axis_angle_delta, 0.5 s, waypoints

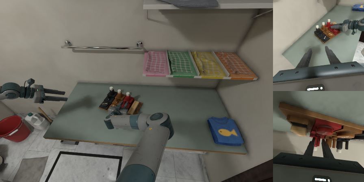R 751 29 69, 91 11 -40, -12 99 0, 30. L 561 380 220, 63 -44 -65, -57 -82 0, 60. Base. Camera 194 -301 834, 66 26 -71, 35 -94 -3

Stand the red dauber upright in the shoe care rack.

right position: -4.3 -1.0 4.3; rotation: -0.24 0.39 -0.89 0.2; gripper: 3.2
base: 0.0 0.0 0.0
